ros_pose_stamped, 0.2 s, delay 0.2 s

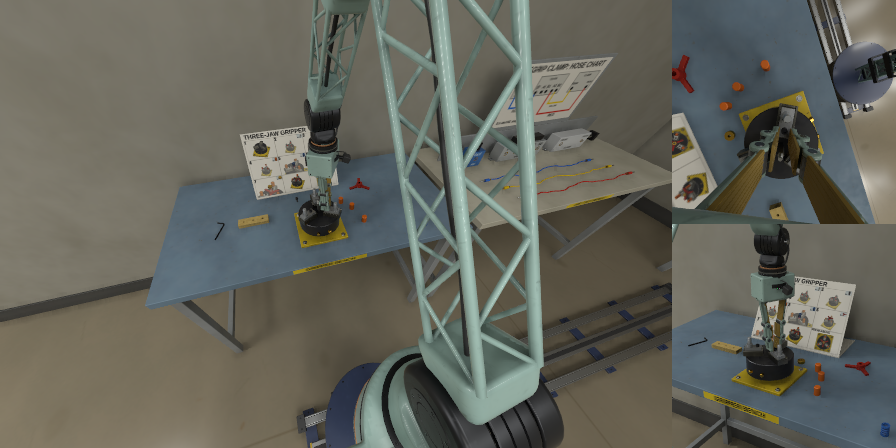R 693 60 146, 0 0 -100, -89 45 0, 19. Camera 56 190 745, 65 -17 -74, -26 -97 0
pose: {position: {x: 0.6926, y: 0.0603, z: 0.1461}, orientation: {x: -0.524, y: 0.852, z: -0.001, w: 0.001}}
gripper: {position: 0.0189}

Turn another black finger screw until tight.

pose: {position: {x: 0.6864, y: 0.0610, z: 0.1455}, orientation: {x: -0.770, y: 0.638, z: -0.001, w: 0.001}}
